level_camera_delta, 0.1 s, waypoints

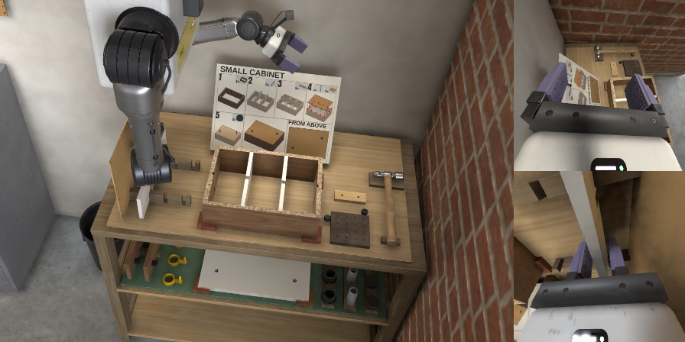R -271 1324 1259, 0 100 0, -99 0 11, 29. L 178 982 1414, 86 44 -24, -30 6 -95, 94. Base. Camera 1416, 4 73 69, 100 -5 0

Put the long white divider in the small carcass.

R500500500500500501490 L500500500500500500500 B500500500
